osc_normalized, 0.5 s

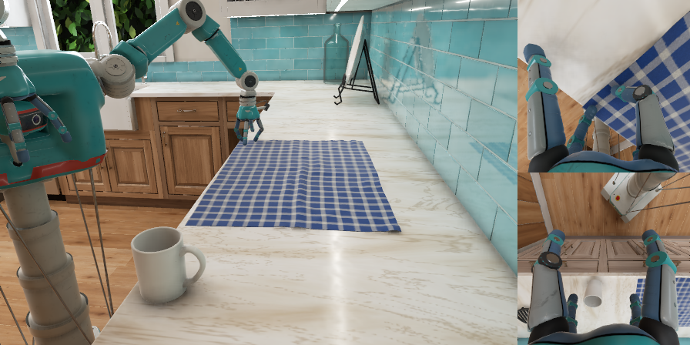R 418 0 233, 0 0 -100, 0 100 0, 126, tips 0 -73 123, 72 0 123, 0 72 123, -72 0 123. L 1 735 13, -1 0 -100, 68 73 -1, 33, tips 0 23 123, 92 0 112, 0 -24 123, -94 0 110. Camera 1141 -23 401, -77 53 -36, 58 81 -3

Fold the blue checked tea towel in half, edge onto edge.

[0.000, 0.000, 0.000, 0.000, 0.000, 0.000, -1.00, 0.000, 0.000, 0.000, 0.000, 0.000, 0.000, 0.000, 0.000, 0.000, 0.000, 0.000, 0.000, 0.000, 0.000, 0.000, 0.000, 0.000, 0.000, 0.68, 0.000, -0.052, 0.004, 0.000, 0.000, 0.000, 0.000, 0.050, 0.002, 0.000, 0.000, 0.000]
